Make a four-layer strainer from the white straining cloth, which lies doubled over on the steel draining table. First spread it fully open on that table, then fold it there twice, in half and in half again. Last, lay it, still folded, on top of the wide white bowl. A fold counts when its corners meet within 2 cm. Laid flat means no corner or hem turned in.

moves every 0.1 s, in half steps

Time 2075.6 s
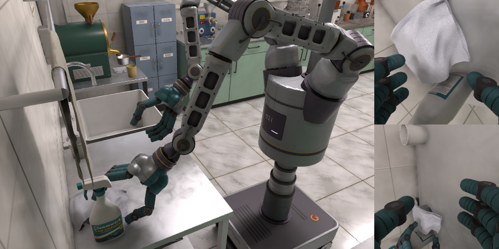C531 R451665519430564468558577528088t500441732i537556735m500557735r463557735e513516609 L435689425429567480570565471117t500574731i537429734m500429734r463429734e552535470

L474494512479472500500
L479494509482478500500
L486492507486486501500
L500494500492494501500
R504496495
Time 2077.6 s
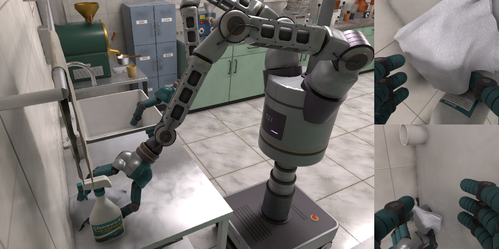C531 R451665519430564468558577528088t500441732i537556735m500557735r463557735e513516609 L422690426433565465574562474117t500574731i537429734m500429734r463429734e542549498

L490496505
L495496506
L499498507
L501496508
L502496510
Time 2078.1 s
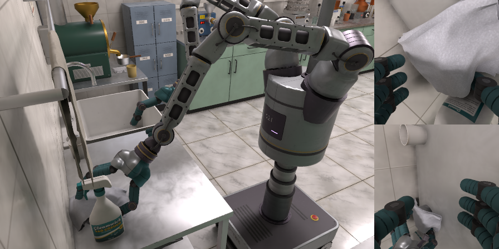C531 R451665519430564468558577528088t500441732i537556735m500557735r463557735e513516609 L420690428432564465573563474117t500574731i537429734m500429734r463429734e542550499

L503496508
L503498503
hold
hold
hold
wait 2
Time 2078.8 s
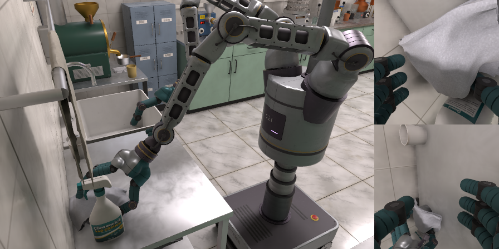C531 R451665519430564468558577528088t500441732i537556735m500557735r463557735e513516609 L420690429432564465573563473117t500574731i537429734m500429734r463429734e542550501

L502494501
hold
hold
L504496501
hold
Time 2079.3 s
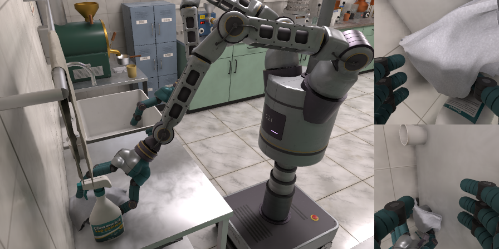C531 R450665519430564468558577528088t500441732i537556735m500557735r463557735e513516609 L420690429432564465573563473117t500574731i537429734m500429734r463429734e542550501

L503496500
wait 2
L501498498
L501500498
L501502498
L504502498
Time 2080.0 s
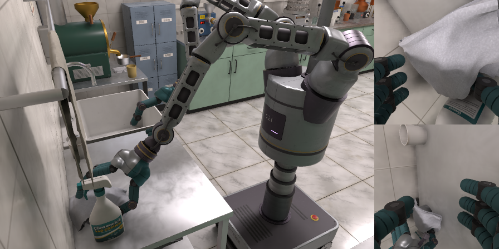C531 R451665519430564468558577528088t500441732i537556735m500557735r463557735e513516609 L420691429432564465573563473117t500574731i537429734m500429734r463429734e542551501

L503502500
L503504500t500501501
hold
hold
L503502500
L506502500t500503500
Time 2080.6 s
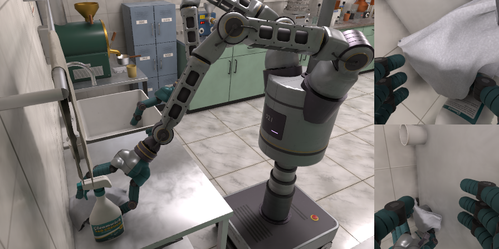C531 R451665519430564468558577528088t500441732i537556735m500557735r463557735e513516609 L420691429433565464574562473115t500572732i537429734m500429734r463429734e542551501

L507502501t500504500
L509502502
L513502503t500505500
L513502503
L513502503t500506500
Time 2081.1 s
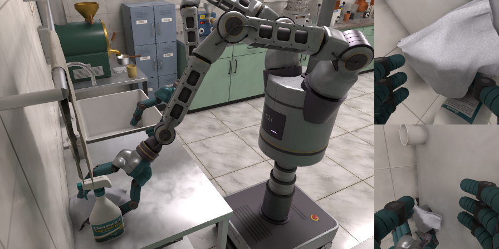C531 R451665519430564468558577528088t500441732i537556735m500557735r463557735e513516609 L421691430432564464573562473115t500572732i537429734m500429734r463429734e542550502

L513502503
L513502503t500507500
L511502502
Lt500508500
hold
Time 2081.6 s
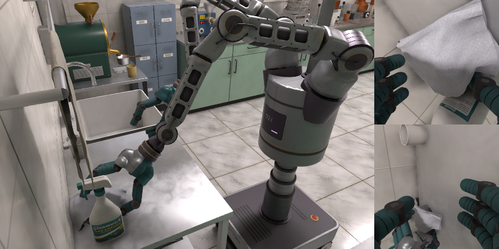C531 R451665519430564468558577528088t500441732i537556735m500557735r463557735e513516609 L423691430432564465573562473115t500573732i537429734m500429734r463429734e542549503

L506502500t500509500
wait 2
L507502501t500509499
L511504502
L513504503t500509499
L514504502
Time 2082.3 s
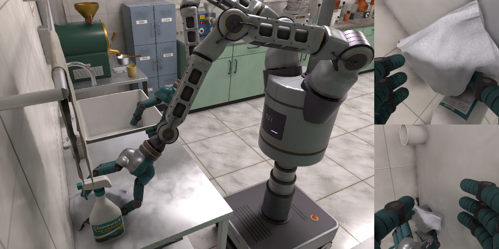C531 R451665519430564468558577528088t500441732i537556735m500557735r463557735e513516609 L424691431432564465573562473118t500575731i537429734m500429734r463429734e542549503

L514504502
L514504502
L513504503
L513504503t500507500
L513504503
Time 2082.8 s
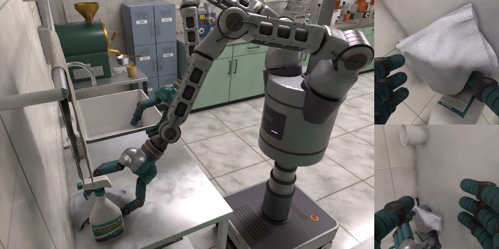C531 R451665519430564468558577528088t500441732i537556735m500557735r463557735e513516609 L426691432432564464573562473118t500576731i537429734m500429734r463429734e542547504

L516504503
L515506505
L513506503t500506500
Lt500506501
Lt500506501
Lt500506501
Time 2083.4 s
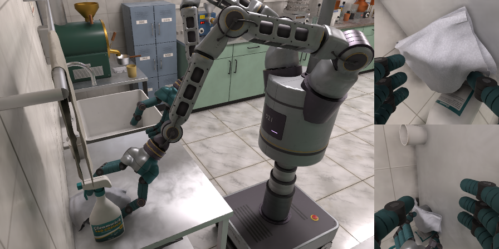C531 R451665519430564468558577528088t500441732i537556735m500557735r463557735e513516609 L428691432432564464573562473117t500575732i537429734m500429734r463429734e542547505

hold
Lt500506500
L507504501
L510504504
L513504503
L515504505
L515504505
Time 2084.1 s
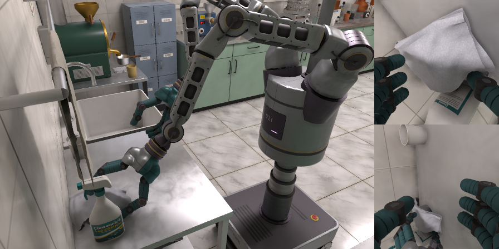C531 R451665519430564468558577528088t500441732i537556735m500557735r463557735e513516609 L429691433432564464573562473117t500574732i537429734m500429734r463429734e542546506

L513504503
L511504502t500507499
L513504501
L514504502
L513504503
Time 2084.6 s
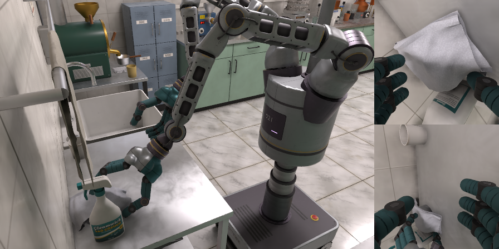C531 R451665519430564468558577528088t500441732i537556735m500557735r463557735e513516609 L431691433432564464573562473117t500574732i537429734m500429734r463429734e543545506

hold
L507504501
hold
Lt500506500
hold
L508504499
L511504502
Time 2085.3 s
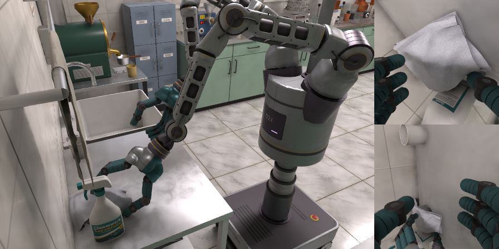C531 R451665519430564468558577528088t500441732i537556735m500557735r463557735e513516609 L432691434432564464573562473117t500574732i537429734m500429734r463429734e543545507

L513502503
L513502503
L511504502
L511504502
L513504503
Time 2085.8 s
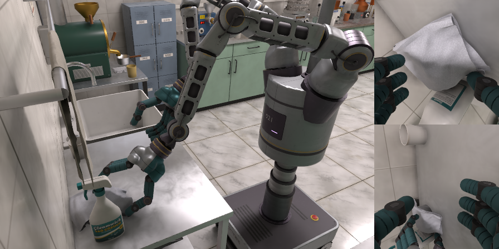C531 R451665519430564468558577528088t500441732i537556735m500557735r463557735e513516609 L433691434432564464573562473117t500574732i537429734m500429734r463429734e543544507

L513502503t500506500
hold
Lt500505500
L506504500
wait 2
L503502500t500505500
L500502497
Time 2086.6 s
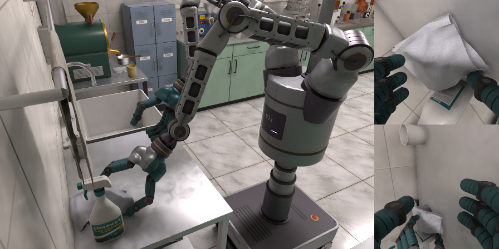C531 R451665519430564468558577528088t500441732i537556735m500557735r463557735e513516609 L434691435432565464574562473117t500574732i537429734m500429734r463429734e543543508

L497502497
L494502495
L494504495
L494504495t500503500
L494504495
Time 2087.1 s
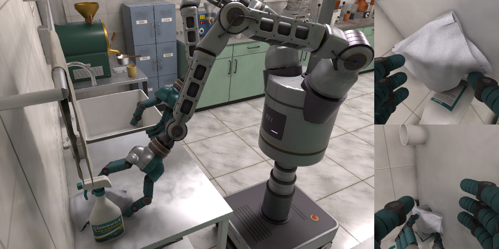C531 R451665519430564468558577528088t500441732i537556735m500557735r463557735e513516609 L433691434433565464574561473118t500575732i537429734m500429734r463429734e543544507

L494502495
L495502496t500503501
L497502497
hold
Lt500502500
L503504497t500502500
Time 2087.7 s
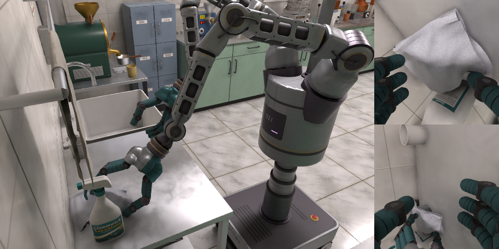C531 R451665519430564468558577528088t500441732i537556735m500557735r463557735e513516609 L431691433433565464574561473118t500575732i537429734m500429734r463429734e543544506

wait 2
L501500498t500502500
L503498500
L504496498
L506494500
L507492498
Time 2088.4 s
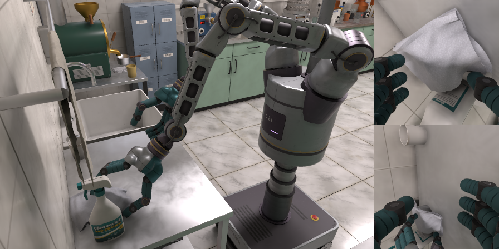C531 R450665519430564468558577528088t500441732i537556735m500557735r463557735e513516609 L432691433433565465574562473118t500575732i537429734m500429734r463429734e543544506

L505490497
L505488494t500499500
L507490492
L508490491
L511490491
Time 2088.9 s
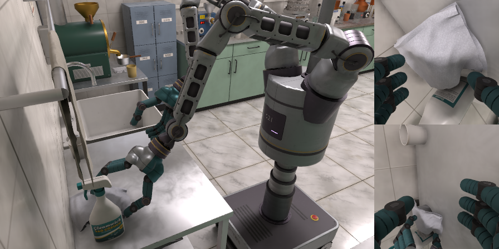C531 R451665519430564468558577528088t500441732i537556735m500557735r463557735e513516609 L432689432432564465573563473118t500575732i537429734m500429734r463429734e543542505

L512488489
L513488488
L513490485
L513492485
L511494491
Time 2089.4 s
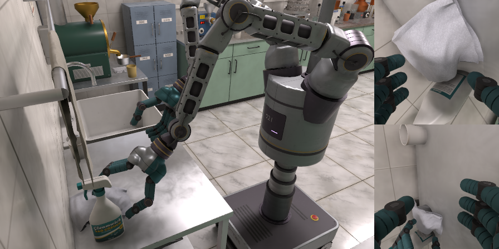C531 R451665519430564468558577528088t500441732i537556735m500557735r463557735e513516609 L435687429432564465573563473118t500575732i537429734m500429734r463429734e544539502

L507496495
hold
R503496500
Lt500498500i500502500m500502500r500502500
L514498493506508500500t500492500i500508500m500508500r500508500
L525498487510516501500t500488500i500512500m500512500r500512500e520478395
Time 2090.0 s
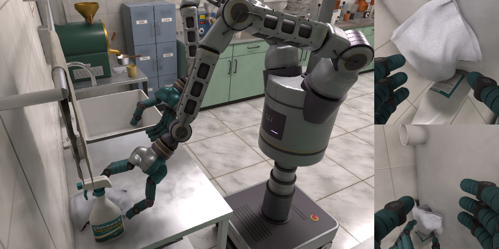C531 R450665519431564467558577528088t500441732i537556735m500557735r463557735e513516609 L436687428432565466573563473114t500573732i537431734m500431734r463431734e545538498

L534498476513522501500t500488500i500511500m500511500r500511500
R503496497 L531498482516524500500t500498500i500501500m500501500r500501500
L533498483518526500500t500495500i500502500m500502500r500502500
L532498485518526500500i500502500m500502500r500502500
R503496500 L533498483517528502500t500497500i500502500m500502500r500502500
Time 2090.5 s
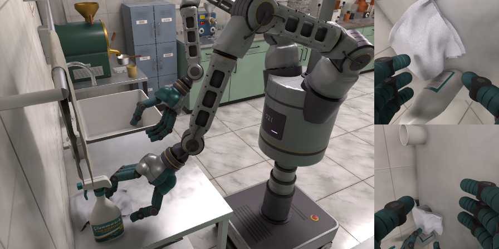C531 R450665519430564468558577528088t500441732i537556735m500557735r463557735e513516609 L444688424428568487568566466094t500563732i537440735m500440735r463440734e555531465

L533498486516528503500
R504496501 L534498485509530505500t500494500i500506500m500506500r500506500
L535500488501532508500t500489500i500511500m500511500r500511500
L536502492496532510500t500497500i500501500m500501500r500501500
L538504493495532512500t500499500i500501500m500501500r500501500
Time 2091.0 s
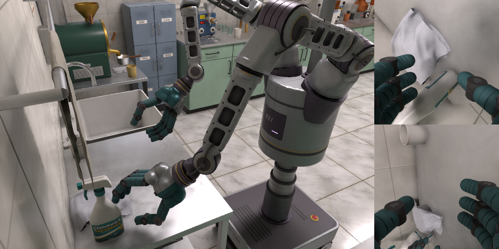C531 R451665519430564468558577528088t500441732i537556735m500557735r463557735e513516609 L452689421424565507554569452079t500555732i537448735m500448735r463448735e568534440

L535504493492532512500t500496500i500504500m500504500r500504500
L536506492492534512500t500497500i500503500m500503500r500503500
L536506492492534512500t500498500i500501500m500501500r500501500
L538506493492534512500t500499500i500501500m500501500r500501500
R501496498 L535506496492534512500t500497499i500502500m500502500r500502500
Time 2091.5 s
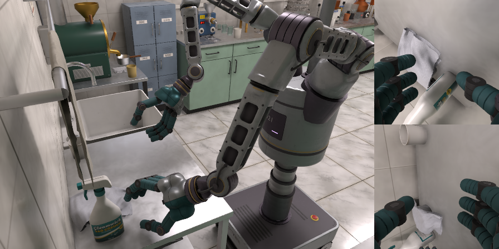C531 R451665519430564468558577528088t500441732i537556735m500557735r463557735e513516609 L460690420423558525530568433076t500553732i537449735m500449735r463449735e574541430

L534504495492532512500t500498500i500502500m500502500r500502500
L522502496495520509500t500498500r500501500
L511502499497508503500t500496500i500502500m500502500r500502500
Lt500499500i500501500m500501500r500501500
R502498504 Li500502500m500502500r500502500
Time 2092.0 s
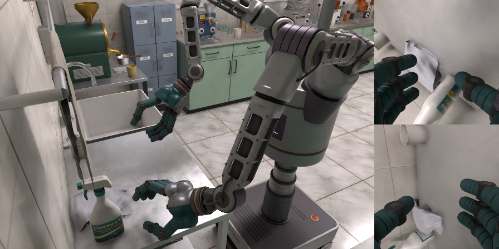C531 R451665519430564468558577528088t500441732i537556735m500557735r463557735e513516609 L465692419424555534515566427070t500550732i537451735m500451735r463451735e575546426

Li500501500m500501500r500501500
hold
R502496501 L500496503
L499496504
R502496501
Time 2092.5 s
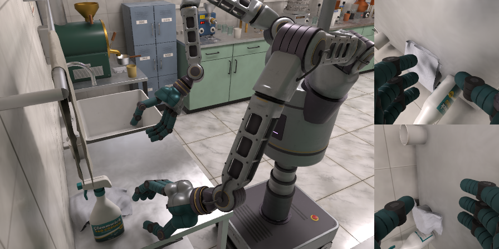C531 R451665519430564468558577528088t500441732i537556735m500557735r463557735e513516609 L465692419424555534516566427070t500550732i537452735m500452735r463452735e575546427

hold
hold
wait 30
L490490505504486495500t500505500i500495500m500495500r500495500
L480486511511472491500t500510500i500490500m500490500r500490500e486474525
L471484518510464488500m500491500
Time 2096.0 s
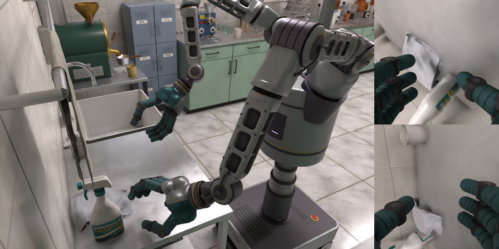C531 R451665519430564468558577528088t500441732i537556735m500557735r463557735e513516609 L461690421422557527527569433082t500556732i537446735m500446735r463446735e574543429

L473486516509464487500t500507500
L473486516510466488500i500498500
L474486515510466488500
L473488516509468487500
L473488519508470488500
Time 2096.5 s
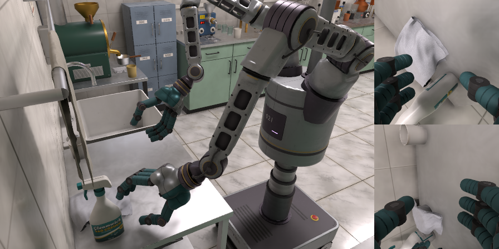C531 R451665519430564468558577528088t500441732i537556735m500557735r463557735e513516609 L454688423424564509554570453089t500560732i537442735m500443735r463442735e570534437

L473490519506470490500
L474494520505472491500t500503500i500497500m500497500r500497500
L475496523497474495500t500508500i500492500m500491500r500492500
L475496523489474498500t500514500i500486500m500486500r500487500
L472494523484476500500r500489500
